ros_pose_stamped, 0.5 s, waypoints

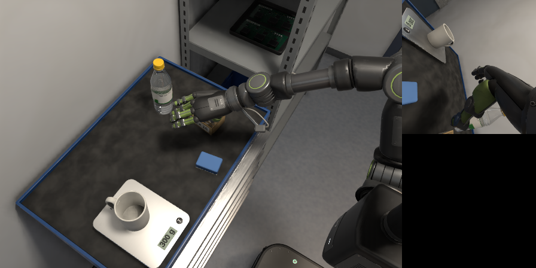R 571 -56 144, 48 3 -88, 56 76 34, 83, tips 16 -12 108, 25 110 104, 7 112 109, -11 106 108, -31 105 85. Camera 286 380 912, 27 -46 -85, -84 -54 2
pose: {position: {x: 0.5708, y: -0.0559, z: 0.1437}, orientation: {x: 0.334, y: 0.909, z: 0.102, w: 0.227}}
gripper: {position: 0.0835}
thumb: {thumb_x: 0.0162, thumb_y: -0.0117, thumb_z: 0.1080}
index: {index_x: 0.0248, index_y: 0.1098, index_z: 0.1042}
middle: {middle_x: 0.0066, middle_y: 0.1118, middle_z: 0.1087}
ring: {ring_x: -0.0112, ring_y: 0.1062, ring_z: 0.1080}
little: {little_x: -0.0310, little_y: 0.1051, little_z: 0.0855}

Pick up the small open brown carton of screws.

pose: {position: {x: 0.5679, y: -0.1204, z: 0.1191}, orientation: {x: 0.165, y: 0.939, z: 0.024, w: 0.301}}
thumb: {thumb_x: 0.0160, thumb_y: -0.0124, thumb_z: 0.1077}
index: {index_x: 0.0249, index_y: 0.1101, index_z: 0.1039}
middle: {middle_x: 0.0065, middle_y: 0.1118, middle_z: 0.1086}
ring: {ring_x: -0.0111, ring_y: 0.1098, ring_z: 0.1053}
little: {little_x: -0.0309, little_y: 0.1053, little_z: 0.0853}
